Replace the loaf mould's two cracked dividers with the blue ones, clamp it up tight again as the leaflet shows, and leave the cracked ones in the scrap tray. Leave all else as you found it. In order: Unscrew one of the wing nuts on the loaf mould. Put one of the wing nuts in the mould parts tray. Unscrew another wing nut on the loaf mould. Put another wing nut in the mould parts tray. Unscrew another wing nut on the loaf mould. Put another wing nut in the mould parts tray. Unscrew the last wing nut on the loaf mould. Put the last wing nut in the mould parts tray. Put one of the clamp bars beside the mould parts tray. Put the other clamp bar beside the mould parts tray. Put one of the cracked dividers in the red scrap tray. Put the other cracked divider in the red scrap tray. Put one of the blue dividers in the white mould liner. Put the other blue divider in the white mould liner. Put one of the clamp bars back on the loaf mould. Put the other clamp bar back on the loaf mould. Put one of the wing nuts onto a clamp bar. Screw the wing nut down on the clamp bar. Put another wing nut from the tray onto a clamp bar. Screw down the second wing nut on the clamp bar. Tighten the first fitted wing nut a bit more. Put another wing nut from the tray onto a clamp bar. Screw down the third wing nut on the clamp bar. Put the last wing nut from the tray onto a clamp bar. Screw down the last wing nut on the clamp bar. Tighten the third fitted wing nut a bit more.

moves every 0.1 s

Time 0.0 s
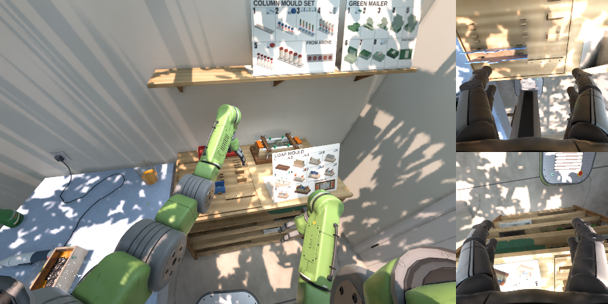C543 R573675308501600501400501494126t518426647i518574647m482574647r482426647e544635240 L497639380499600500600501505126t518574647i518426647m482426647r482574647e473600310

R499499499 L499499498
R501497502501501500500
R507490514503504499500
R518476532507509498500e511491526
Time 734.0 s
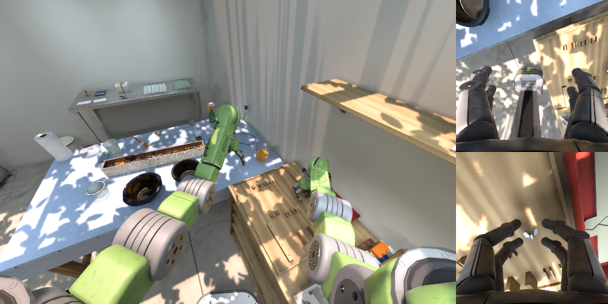C543 R605700371499600500600501502033t519475647i518524646m482524647r482476646e573614303 L497639380499600500600501505126t518574647i518426647m482426647r482574647e473602310

hold
hold
hold
hold
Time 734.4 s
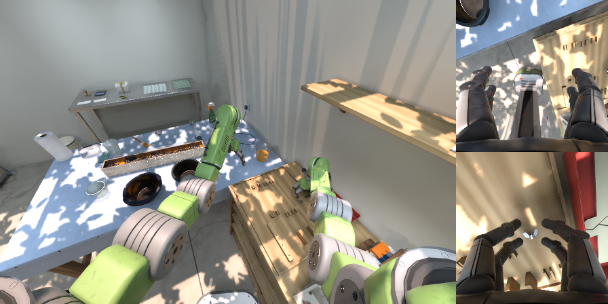C543 R605700371499600500600501502033t519475647i518524646m482524647r482476646e573614303 L497639380499600499600501505126t518574647i518426647m482426647r482574647e473602310

hold
R498499496500497501500t500498500i500502500m500502500r500498500
R497501496501494502500t500494500i500507500m500507500r500493500
R496504496502491503500t500494500
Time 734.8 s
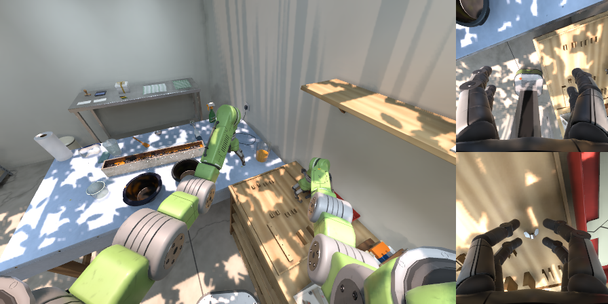C543 R604701370497600500600503508040t519472647i518527646m482528647r482472647e574614303 L497639380499600499600501505126t518574647i518426647m482426647r482574647e473602310

R496506496503489504500
R496509496503489504500
R497510497502491503500
R498509498
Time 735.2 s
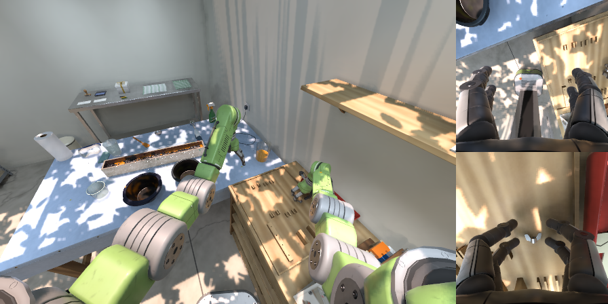C543 R603705370492600503597507522046t519469647i518531646m482531647r482469647e575615302 L497639380499600499600501505126t518574647i518426647m482426647r482574647e473602311

R499506498
R499503498
hold
hold
hold
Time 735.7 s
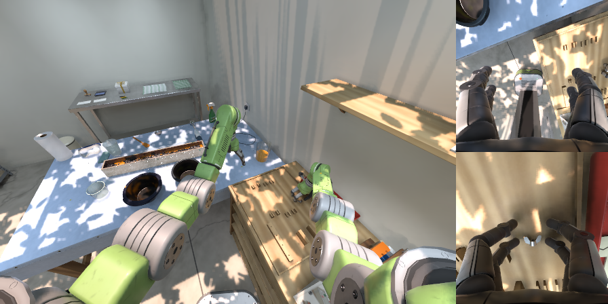C543 R603707370492600503597507522046t519469647i518531646m482531647r482469647e576615303 L497639380499600499600501505126t518574647i518426647m482426647r482574647e473602310

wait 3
R498499498
R498500497
R498500497
hold
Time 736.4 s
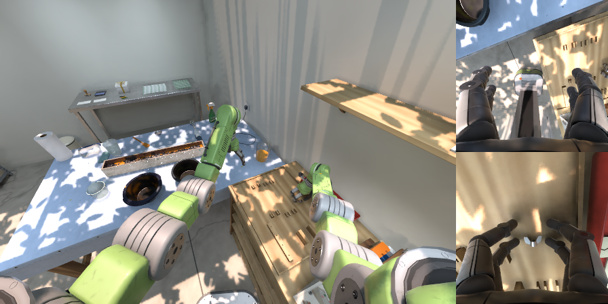C543 R603707369492600503597507522046t519469647i518531646m482531647r482469647e575615303 L497639380499600499600501505126t518574647i518426647m482426647r482574647e473602310

R499499498
R499500498
hold
R498500498
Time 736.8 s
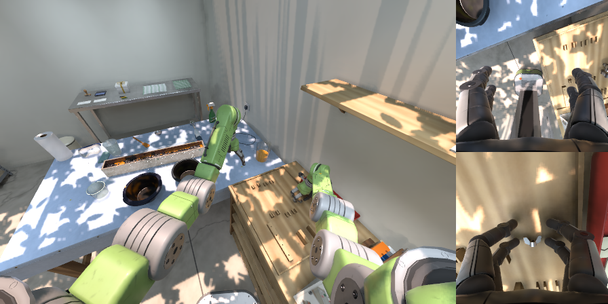C543 R603708370492600503597507522046t519469647i518531646m482530646r482469647e576615303 L497639380499600499600501505126t518574647i518426647m482426647r482574647e473602311

R498501498
R499498498
R498497498
Rm500501501
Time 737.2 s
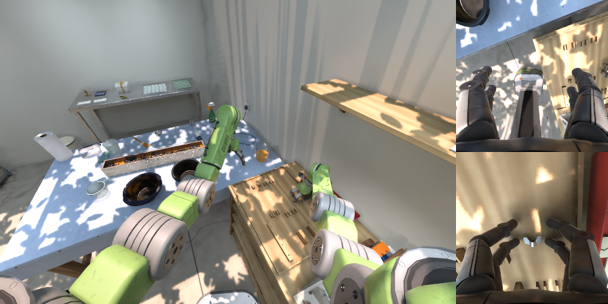C543 R603707370492600503597507522046t519469647i518531646m482531646r482469647e576615303 L497639380499600499600501505126t518574647i518426647m482426647r482574647e473602311

hold
hold
hold
R498497497t500502500i500498500m500497500r500502500
Rt500505500i500495500m500494500r500505500
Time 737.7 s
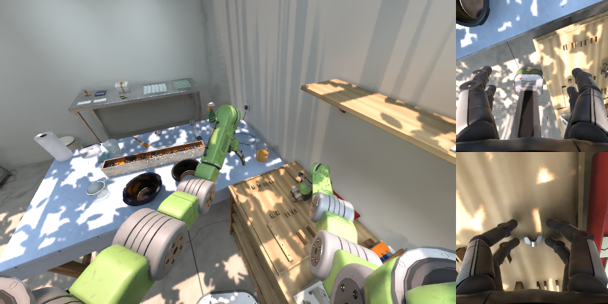C543 R603707369492600503597507522044t519470647i518530646m482530647r482469647e575615303 L497639380499600499600501505126t518574647i518426647m482426647r482574647e473602310

hold
Rt500505500i500495500m500494500r500505500
Rt500505500i500495500m500494500r500505500
Rt500505500i500495500m500494500r500505500
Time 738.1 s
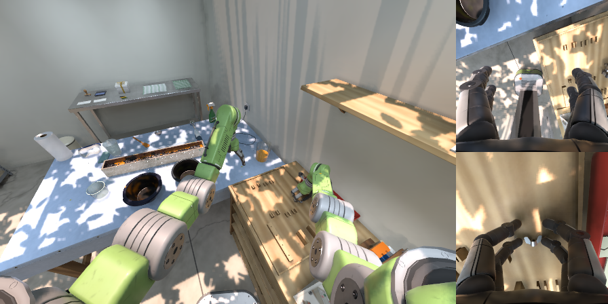C543 R603707369492600503597507522031t519477647i518524646m482523647r482476646e575615303 L497639380499600499600501505126t518574647i518426647m482426647r482574647e473602310

Rt500505500i500495500m500494500r500505500
Rt500505500i500496500m500494500r500505500
R499498498t500505500i500496500m500494499r500505500
Rt500505500i500496500m500494499r500499500
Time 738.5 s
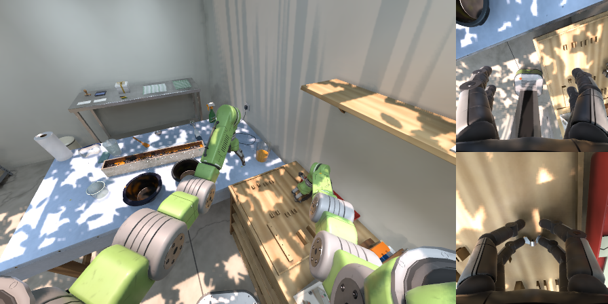C543 R603707370492600503597507522020t519483647i518519646m482519647r482479647e575615303 L497639380499600499600501505126t518574647i518426647m482426647r482574647e473602310

Rt500505500i500496500m500498499r500499500
Rt500505500i500496500
Rt500505500i500496500
Rt500505500i500496500
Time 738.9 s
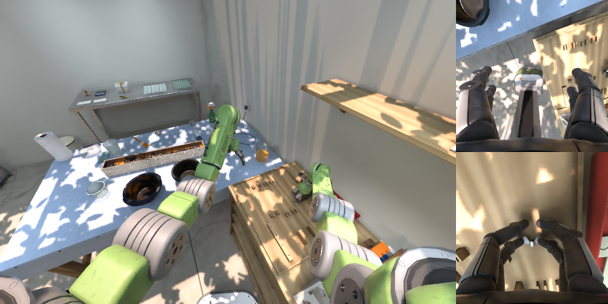C543 R603707370492600503597507522009t519489647i518514646m482518647r482477647e575615303 L497639380499600499600501505126t518574647i518426647m482426647r482574647e473602310

Rt500505500i500495500m500499500
Rt500505500i500495500
Rt500505500i500495500
Rt500503500i500495500
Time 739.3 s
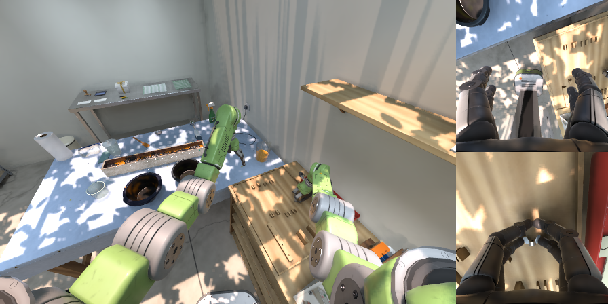C543 R603707370492600503597507522000t519495647i518509647m482518647r482477647e575615303 L497639380499600499600501505126t518574647i518426647m482426647r482574647e473602310

Ri500495500
Ri500498499m500497499r500503499
Rt500505498i500494497m500492498r500508498
Rt500506497i500493496m500491497r500509497
Rt500506497m500491497
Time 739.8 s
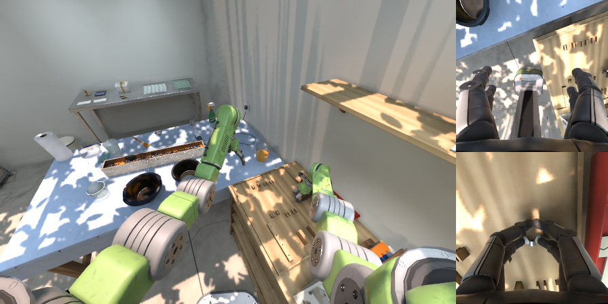C543 R603707370492600503597507522000t519496646i518508646m482517647r482480646e575615303 L497639380499600499600501505126t518574647i518426647m482426647r482574647e473602310

Ri500493497r500508498
hold
hold
R499498498500503500500
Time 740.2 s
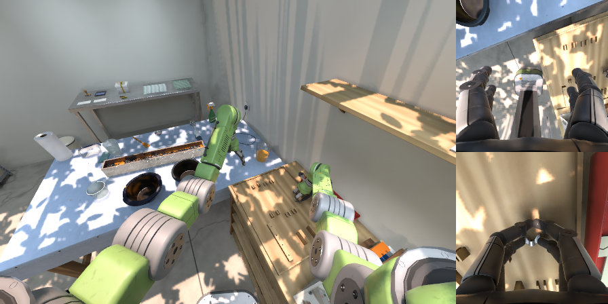C543 R603707370492600503597507522000t519496646i518508646m482517647r482480646e575615303 L497639380499600499600501505126t518574647i518426647m482426647r482574647e473602311

R499497498500507499500
R500496498501512499500
R500495498501516499500
R500494500500518498500
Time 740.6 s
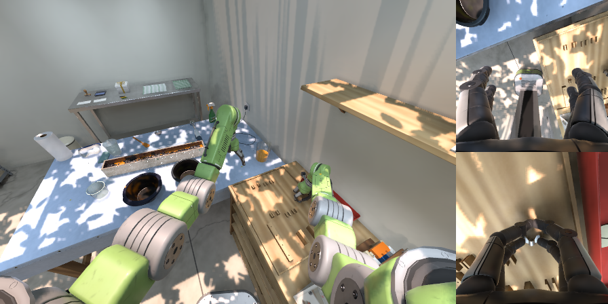C543 R603706370494600504600506503000t519496646i518508646m482516647r482480646e574617301 L497639380499600499600501505126t518574647i518426647m482426647r482574647e473602310

R499494502500519498500
R498495503501519499500
R498495504502519499500
R497495504503518498500
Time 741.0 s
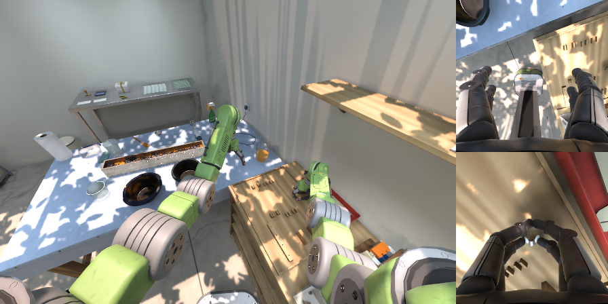C543 R603704372498600507597504476000t519496646i518508646m482516647r482480647e573618300 L497639380499600499600501505126t518574647i518426647m482426647r482574647e473602310

R496495505504517497500
R496495505506517496500
R496495506508517495500
R495496505508516495500
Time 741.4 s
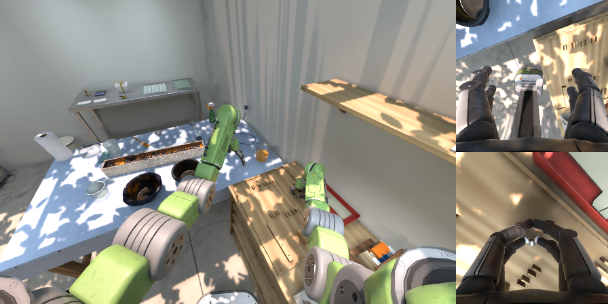C543 R602703375506599516588502453000t519496646i518508646m482516647r482480647e569623296 L497639380499600499600501505126t518574647i518426647m482426647r482574647e473602310

R494496506509514494500
R493496507510513492500
R492498506511512490500
R492498506512510489500
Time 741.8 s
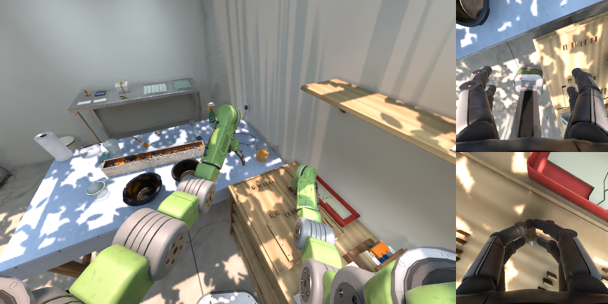C543 R600702379521594527578500437000t519496646i518508646m482516647r482480647e562630290 L497639380499600499600501505126t518574647i518426647m482426647r482574647e473602310

R492499505512509489500
R493499504513507488500
R493499503513506487500
R493500503513504487500
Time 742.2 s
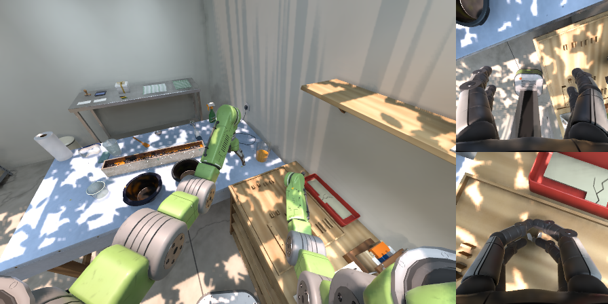C543 R599701382540582540571500430000t519496646i518508646m482511645r482485645e556636282 L497639380499600499600501505126t518574647i518426647m482426647r482574647e473602311

R493500502513503487500t500505498i500492497
R493501500513501487500
R494501499513500486500t500500501i500496500m500501502r500500502
R495502498514500486500m500500502r500501502
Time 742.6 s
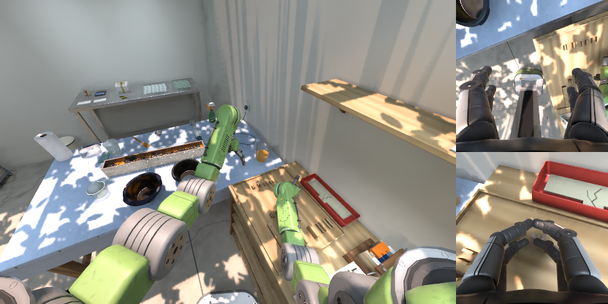C543 R597701383555565553570499429000t519495647i518508647m482510645r482486646e551642275 L497639380499600499600501505126t518574647i518426647m482426647r482574647e473602311

R495503496514500486500m500500502
R496503496514500486500t500501499m500497501r500504500
R496503496513500486500m500496501r500505500
R497503496511500489500t500502499m500495500r500505500
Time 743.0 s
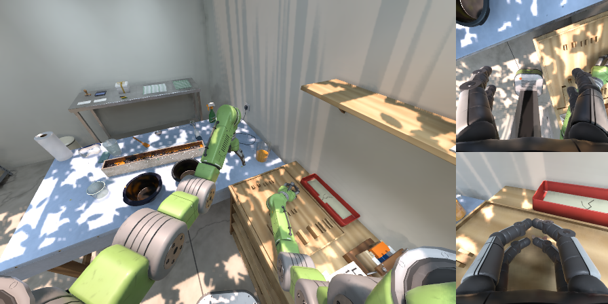C543 R596702382565542563570499429000t519494647i518507647m482507647r482490647e548646271 L497639380499600499600501505126t518574647i518426647m482426647r482574647e473602311

R497503497508500492500m500496500r500505500
R498500498505500495500r500505500
Rt500504498i500494498m500496498r500504498
R499498499t500506497i500491496m500492496r500506497
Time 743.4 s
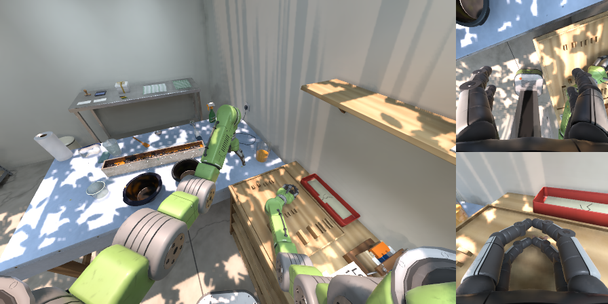C543 R595703382567535566570499429000t519494648i518507647m482506647r482493647e548646271 L497639380499600499600501505126t518574647i518426647m482426647r482574647e473602311

hold
R499501499t500507497i500490496m500492497r500507497e500508500 Le500503502
R498500497500501501500i500490496m500492497
R496497495500502502500
